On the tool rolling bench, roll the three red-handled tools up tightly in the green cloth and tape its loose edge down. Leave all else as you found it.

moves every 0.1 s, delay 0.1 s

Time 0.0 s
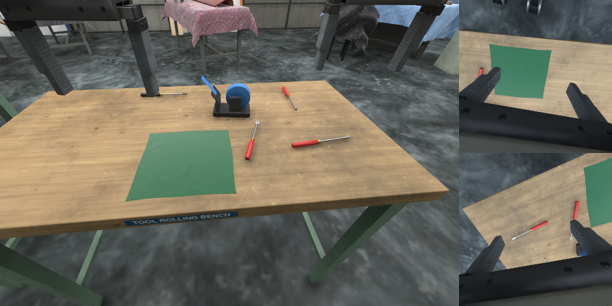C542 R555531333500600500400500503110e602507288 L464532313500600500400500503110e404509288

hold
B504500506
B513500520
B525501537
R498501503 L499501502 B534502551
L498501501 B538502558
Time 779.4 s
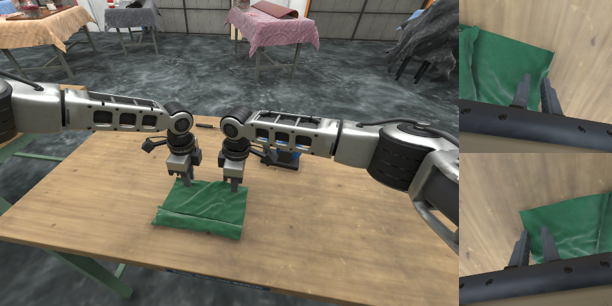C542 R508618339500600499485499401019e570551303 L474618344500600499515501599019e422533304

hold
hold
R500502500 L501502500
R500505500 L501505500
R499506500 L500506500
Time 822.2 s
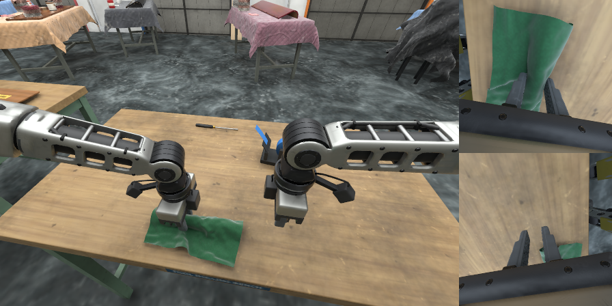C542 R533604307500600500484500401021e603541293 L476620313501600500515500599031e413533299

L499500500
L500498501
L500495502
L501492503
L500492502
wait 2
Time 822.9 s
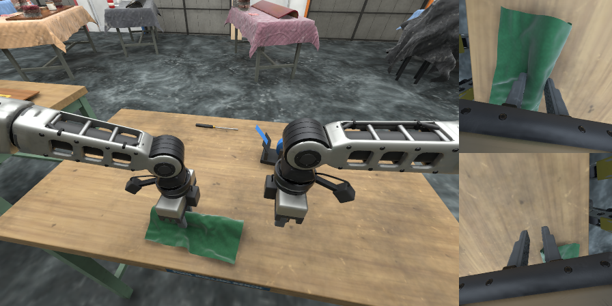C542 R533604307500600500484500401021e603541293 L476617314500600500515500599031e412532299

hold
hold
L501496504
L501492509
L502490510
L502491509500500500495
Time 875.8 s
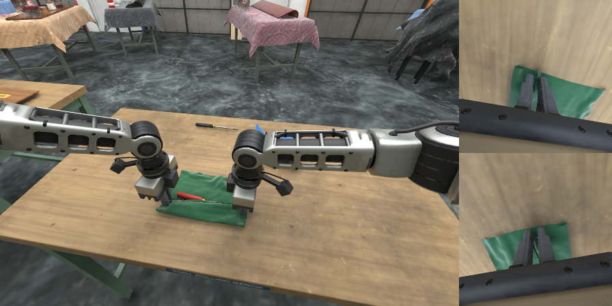C542 R514620322500600500481500402004e582550301 L461619328500600500520500598004e406532295

hold
R501501500
R501501500500500500495 L500500500500500500495
R500500500
hold
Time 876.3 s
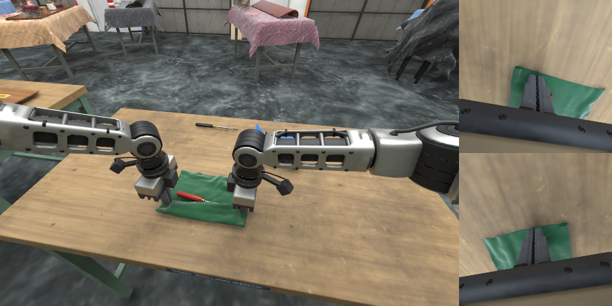C542 R514620322500600500481500402002e582550301 L461619328500600500520500598002e406532295

hold
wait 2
R500497499 L500497499
R500493499 L500494499
R500492500 L500492499
R499492500 L500492499
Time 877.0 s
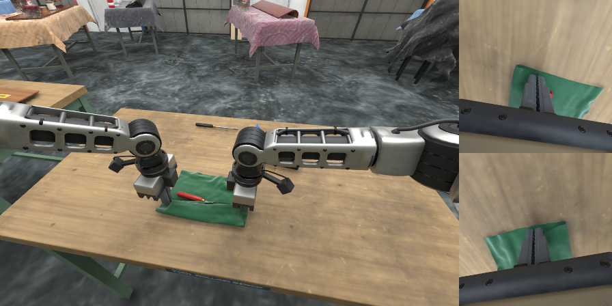C542 R514617322500600500481500402002e582548301 L461617327500600500520500598002e405531294

R499492499 L500492500
R499493499 L500492499
R500496499
L500499500
hold
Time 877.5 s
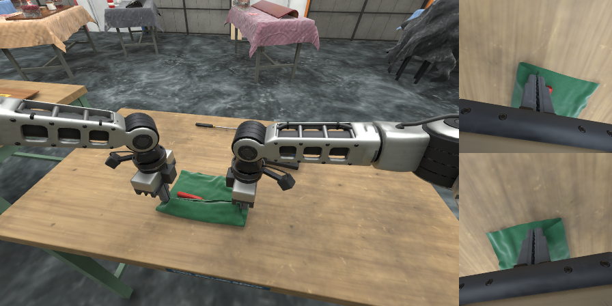C542 R514614322500600500481500402002e582547301 L461614327500600500520500598002e404529293

hold
hold
R499491496 L499493497
R499483491 L498487494
R497481488 L498487492
R497484488 L498490490e495492495
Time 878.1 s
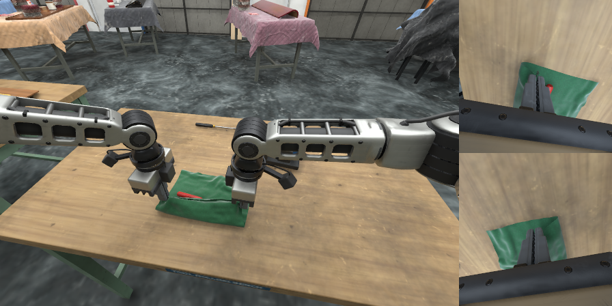C542 R514610319500600501481501402002e583545302 L461610325500600500520500598002e402528292

R497489488 L497493490
R498493486 L497495489
R497497484 L496499488
R497501482 L496502488
R497503480499500500500e499500500 L496504486
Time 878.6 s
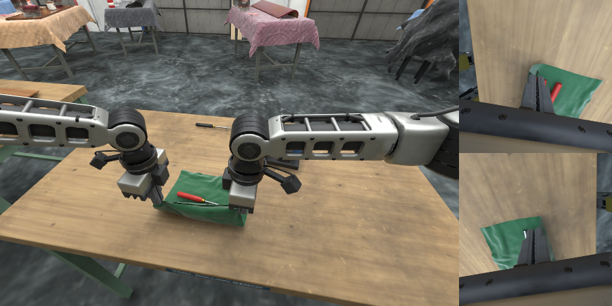C542 R512605311500600501481501402002e583544302 L459608319500600500520500598002e399526288

R496504481 L497506485
R495505482 L497507486
R496506482 L496507488
R497508484 L497508489
R497511485 L497509490
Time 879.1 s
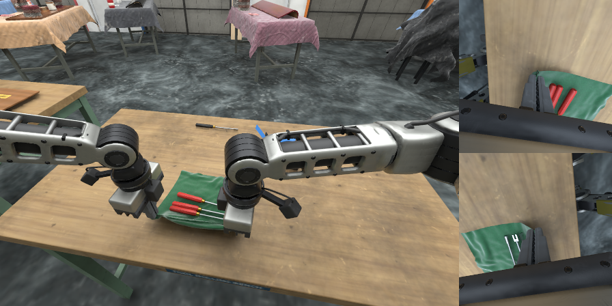C542 R510608301500600500481500402002e582546302 L457612312500600500520500598002e396528286

R497514486 L497511491
R497515488 L497511492
R497515490 L498510493
R497514492 L499509494
R498511494 L499508495
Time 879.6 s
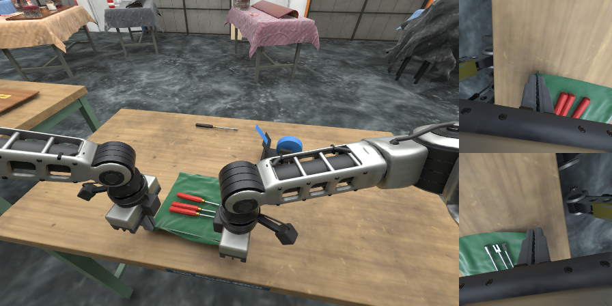C542 R509616294500600500481500402002e580552301 L456618307500600500520500598002e395531285

R498509495 L499506496
R499507496 L500505496
R500505498 L500504497
R500503499 L500502498
hold
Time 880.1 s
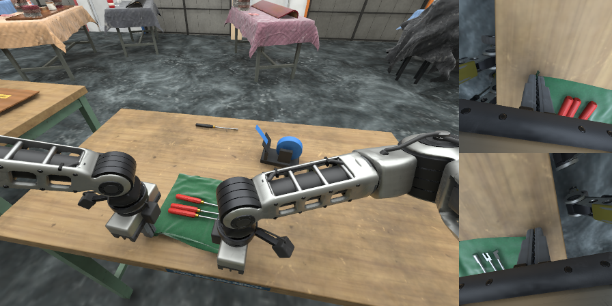C542 R508620292500600500481500402002e579554301 L456620305500600500520500598002e395532285

hold
hold
R500500499500500500514 L499502498500500500514
R500500498500500500512 L499502497500500500512
R500499497 L499500498
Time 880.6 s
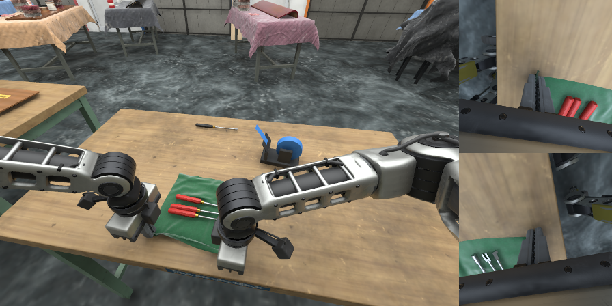C542 R508620292500600500481500402015e579554301 L456620305500600500520500598016e394532284

R500498498500500500503 L500498499500500500503
R501496499 L500496499
R502493499500500500503 L499493499500500500503
R503490499 L498490500
R504488499 L499489501500500500505
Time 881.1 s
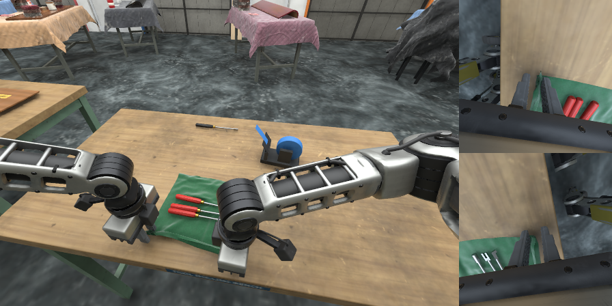C542 R509618291500600500481500402020e580552301 L455618304500600500520500598020e393531283

R509487500 L500488503
R516486502e516487498 L501487505500500500505e501491500
R524485505 L501485509
R528485506 L501484513
R519491504 L501490509
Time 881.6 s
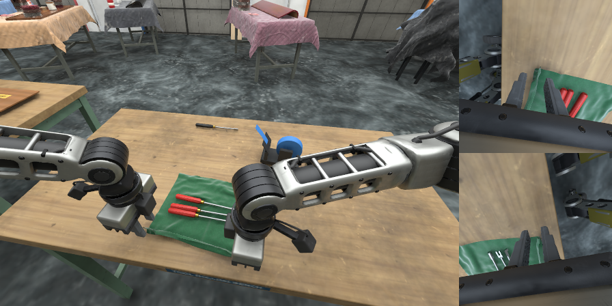C542 R517610292499600500481500402020e590546299 L455610307500600500520500598030e393527283

L500497503
hold
R500500500 L500500500
L502500501500500500503
L508500506
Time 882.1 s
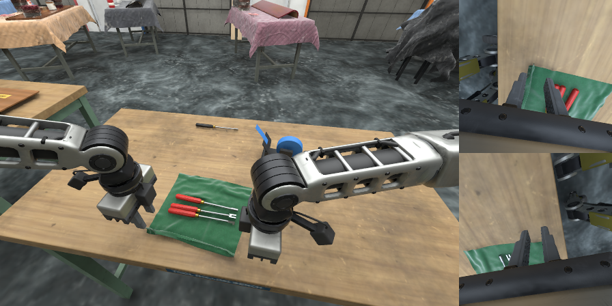C542 R520609293500600500481500402020e592545298 L456609309500600500520500598030e394526283

L514500512500501500492
L517501514
L517501514500501500500
L515501513
L514502512500501500495
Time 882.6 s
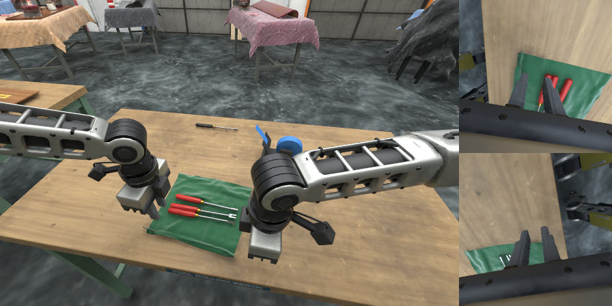C542 R520609293500600500481500402020e592545298 L463609315500600500522500598025e402527291

L514502511
L514502511
L513503511
L512504510e514500509
L512505509
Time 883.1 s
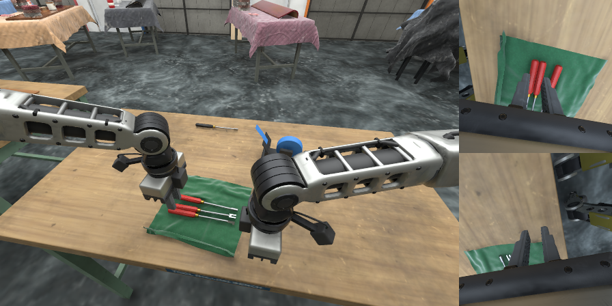C542 R520609293500600500481500402020e592545298 L471610322500600500522500597020e410527297

L512505509500500500503
L511506509
L510508508500501500494
L509508508
L508507507
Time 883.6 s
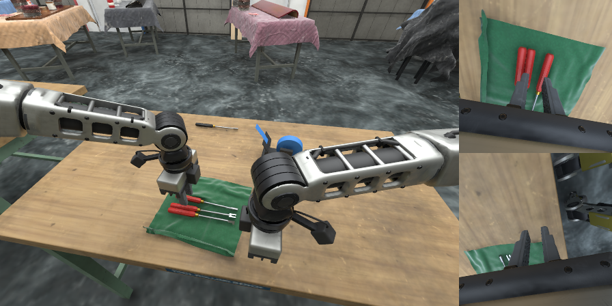C542 R520608293500600500481500402020e592545298 L477614327500600499523501597017e417530301

L505504504
hold
hold
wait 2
L500503501
L500507502
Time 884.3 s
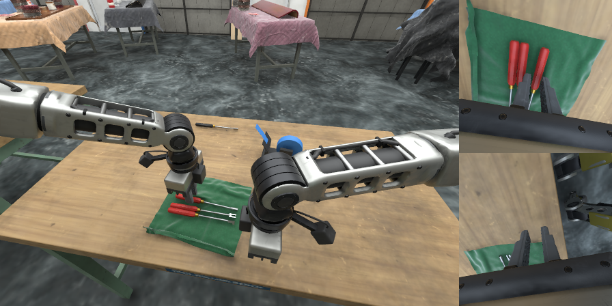C542 R520608293500600500481500402020e592545298 L478615328500600500523500597017e418531302

L500508502
L500507501
L501506500
L501505500
hold
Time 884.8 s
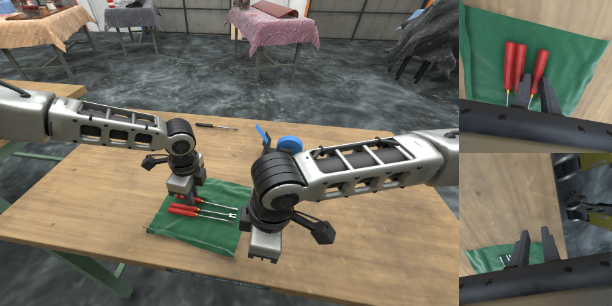C542 R520608293500600500481500402020e592545298 L479619329500600500523500597017e419533303

hold
L499500500500500500483
hold
L500500500
hold
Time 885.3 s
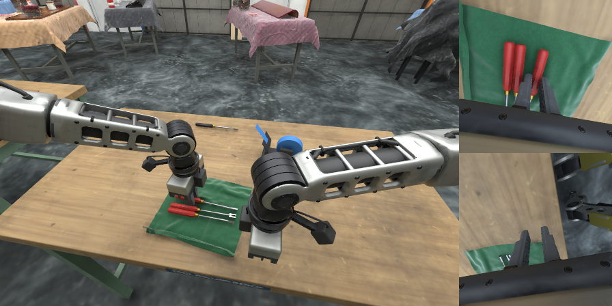C542 R520608293500600500481500402020e592545298 L479619329500600500523500597013e419533302

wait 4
L500496500
L500492500
L499492500500499500500
L499493499
L499494497500499500500
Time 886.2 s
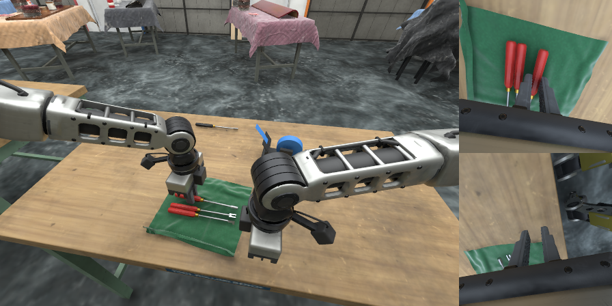C542 R520608293500600500481500402020e592545298 L478617329500600499522500597013e418531302

L499495495500498500500
L498497492e496494498
L497498490500498500500
L497499491
L498500492500499500500
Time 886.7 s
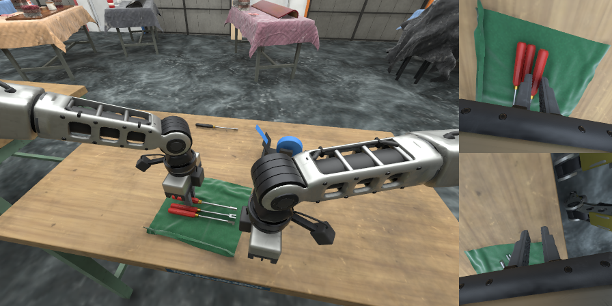C542 R520609293500600500481500402020e592545298 L477615325500600500519500598013e416530301

L498500492500499500500
L498500492500498500500
L498501493
L498502494500499500500
hold
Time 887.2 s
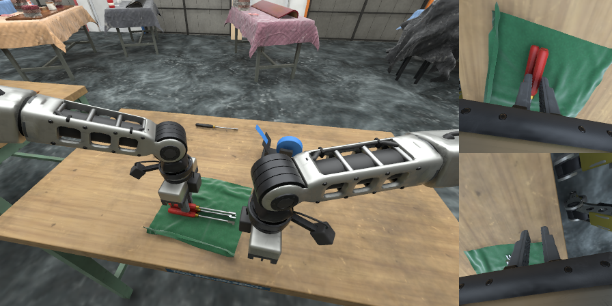C542 R520609293500600500481500402020e592545298 L476615321500600500517500599013e414530300

L500500499
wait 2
L500501500
L500502500
L501502500
L501502500
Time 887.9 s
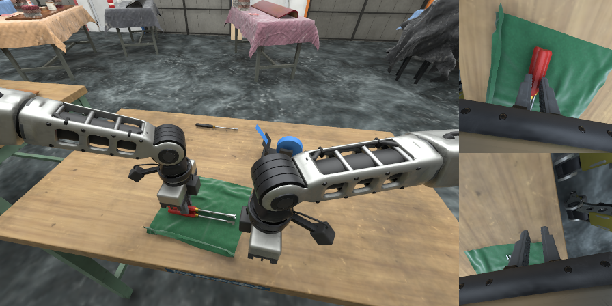C542 R520609293500600500481500402020e592545298 L476616320500600500517500599013e414530300

hold
L500500500500500500506
hold
L500500500500500500514
L500500500500500500507
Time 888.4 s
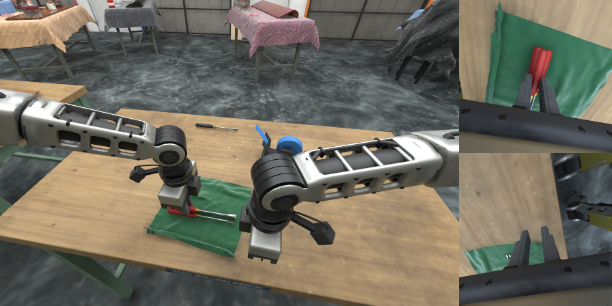C542 R520609293500600500481500402020e592545298 L476616320500600500517500599026e414531300

hold
hold
L500500500500500500507
hold
hold
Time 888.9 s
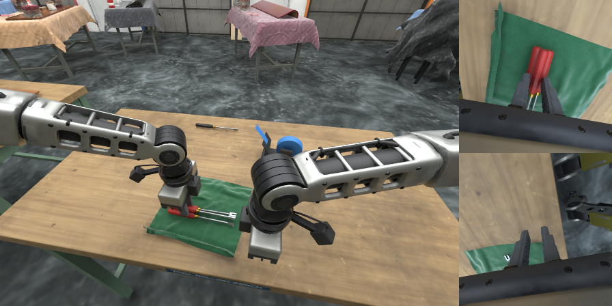C542 R520609293500600500481500402020e592545298 L476616320500600500517500599028e414531300

hold
L500500500500500500507
hold
hold
hold
L501501500500500500509
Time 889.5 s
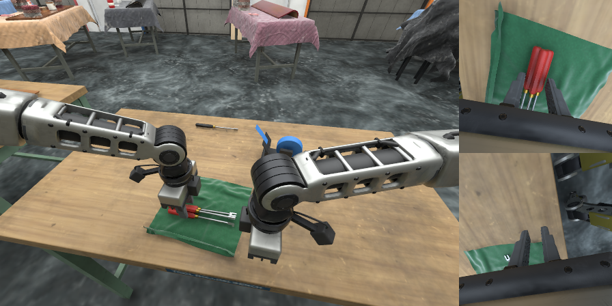C542 R520609293500600500481500402020e592545298 L476616320500600500517500599035e414531300

L502503500
L502505500
L501507500
L500507499
L500506499
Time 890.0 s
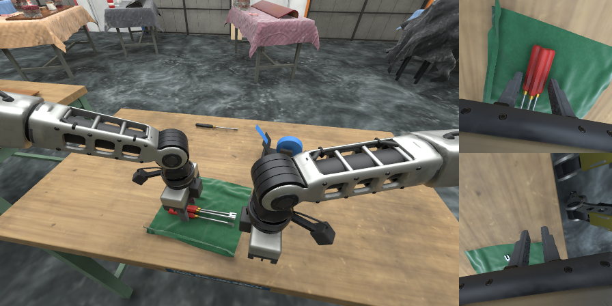C542 R520609293500600500481500402020e592545298 L477619320500600500517500599044e415532301

L500504500
hold
hold
L500500500500500500496
hold
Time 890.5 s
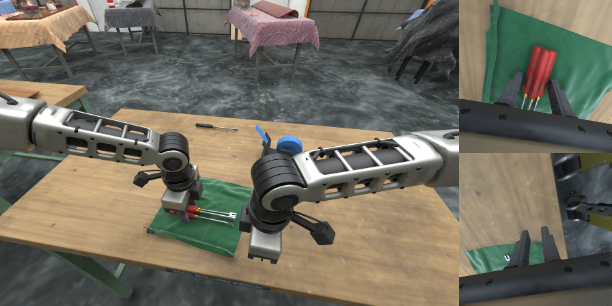C542 R520609293500600500481500402020e592545298 L477620320500600500517500599039e415533301

L500500500500500500497
hold
L500499500500500500497
hold
hold
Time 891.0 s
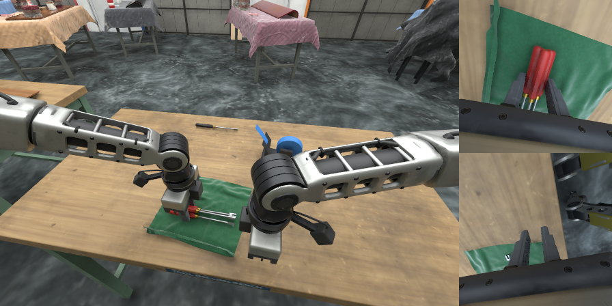C542 R520609293500600500481500402020e592545298 L477620320500600500517500599033e415533301

L500500500500500500496
hold
L500500500500500500497
hold
L500500500500500500482
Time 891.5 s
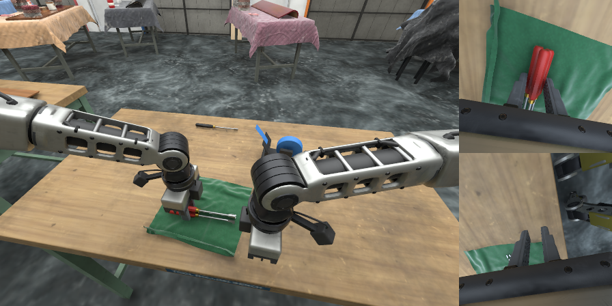C542 R520609293500600500481500402020e592545298 L477620320500600500517500599028e415533301

hold
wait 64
L500499500
L500497501
hold
L501497501
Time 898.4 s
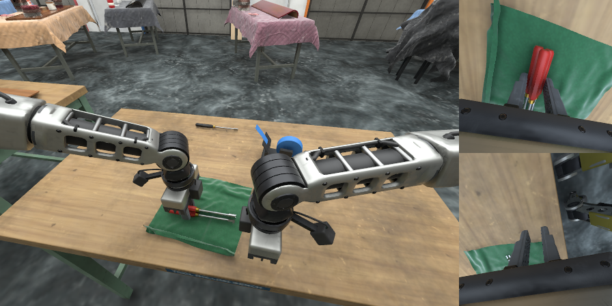C542 R520609293500600500481500402020e592545298 L477619320500600500517500599027e415532301

L501497502
L501497504500501500500
L501498506
L502499508500501500500
L503499509500502500500
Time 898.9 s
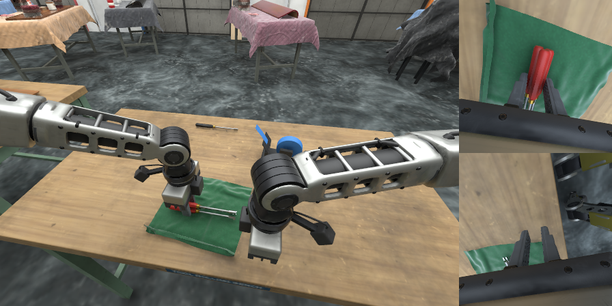C542 R520609293500600500481500402020e592545298 L478618323500600500518500598027e416532301

L503499510
L502500510500501500500
L502500510500501500500e504498502
L502500510500501500500e507498503
L502500510500501500500
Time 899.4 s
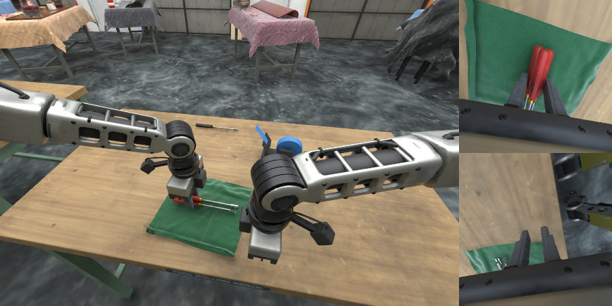C542 R520609293500600500481500402020e592545298 L479619328500600500520500598027e419533303

L502500510500501500500
L502500510
L502501509500501500500
L502501508500502500500
L502501506
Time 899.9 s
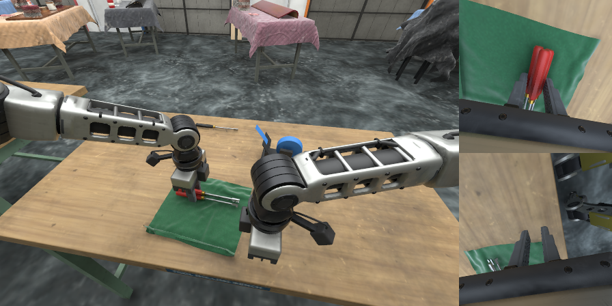C542 R520609293500600500481500402020e592545298 L480619334500600499523501597027e422533304

L501501505500501500500
hold
L500501501
L500502501
L500503501
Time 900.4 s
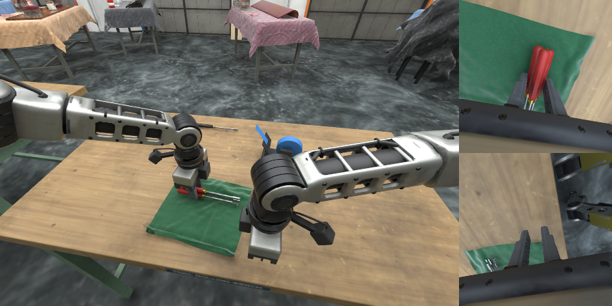C542 R520609293500600500481500402020e592545298 L480620335500600499524501597027e423534304

hold
hold
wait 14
L500500500500500500515
hold
hold
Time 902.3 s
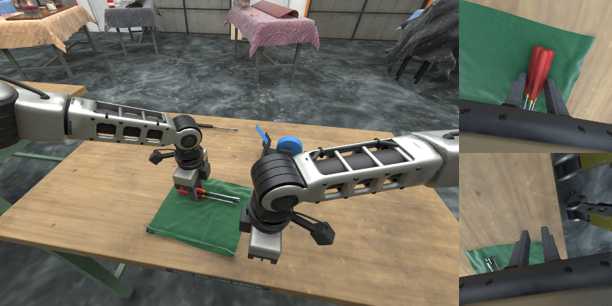C542 R520609293500600500481500402020e592545298 L480620335500600499524501597042e423535304

L500500500500500500488
hold
hold
L500500500500500500504
hold
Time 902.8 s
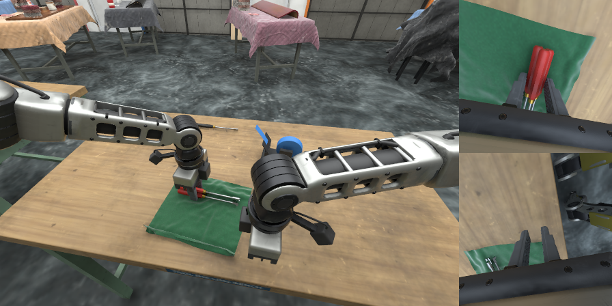C542 R520609293500600500481500402020e592545298 L480620335500600499524501597034e423535304

L500500500500500500503
hold
L500499500
L500496500
L500492500
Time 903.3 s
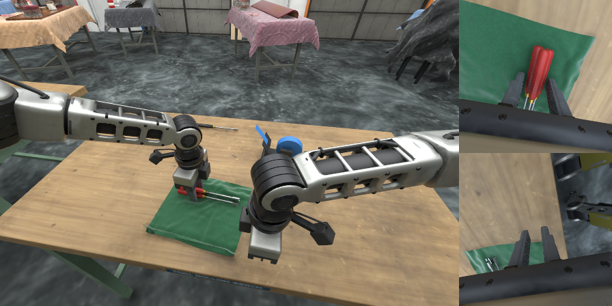C542 R520609293500600500481500402020e592545298 L480619335500600499524501597037e423534304

L500490500
L499487501
L499484501
L499486501
hold
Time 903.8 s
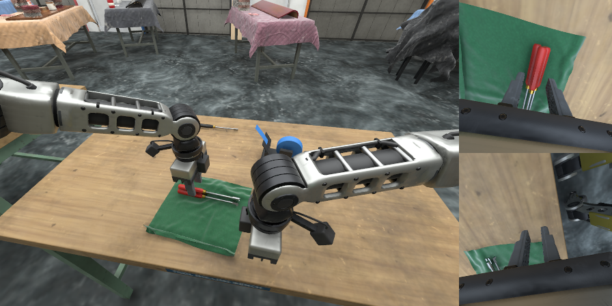C542 R520609293500600500481500402020e592545298 L480612336500600500524501597037e421531303

hold
hold
R498500517 L497499505500500500496
R497501534500501500503 L495499510500500500493
R496502540 L494499512
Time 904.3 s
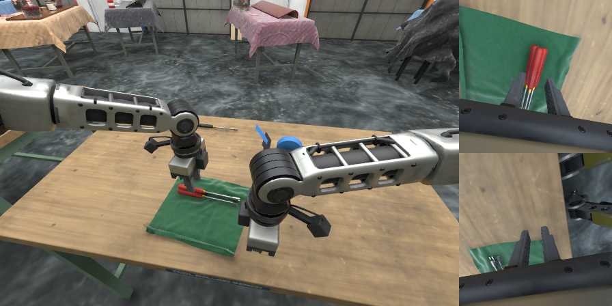C542 R520609300500600500480500402023e591545299 L479612338500600499524501597030e421531303

R495503538500501500494 L495499512500500500496e501498500
R494502535 L496499511e503498501
R493502535501501500500 L496500511500500500497
R492503537501502500500e484497506 L495501511
R492504538 L495503511
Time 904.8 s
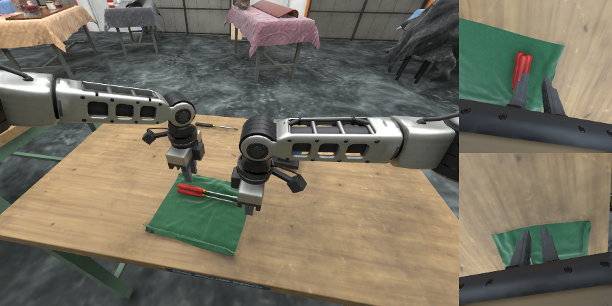C542 R516610321500600500478500402017e585544301 L476611344500600499523501597023e422530304

R491505538 L495506510
R489507536500501500500 L495507510501500500495
R490508530 L496507509
R492509523501501500500 L498507506
R494510515 L499508504
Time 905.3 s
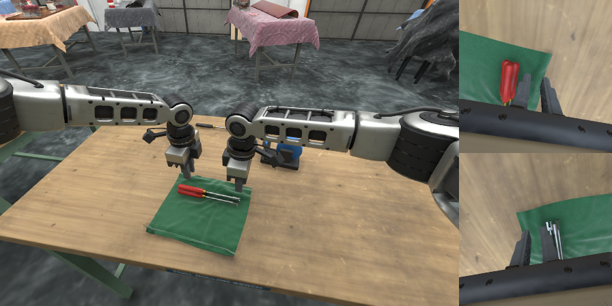C542 R511614338500600499476499403017e573547304 L474615349500600500523500597018e423534304

R495510509 L499508503
R497510505 L499508501
R498509503 L500508500
R499505502 L500505501
hold
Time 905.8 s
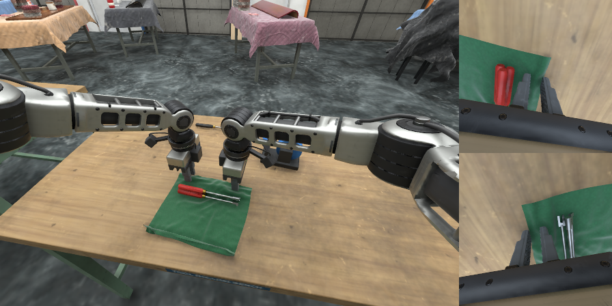C542 R509619341500600500476500403017e569550304 L473619350500600500523500597018e424536305

hold
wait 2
R500503500 L500503499
R500505499 L500505499
R499505499 L500505500
R499503500 L500503500500500500497
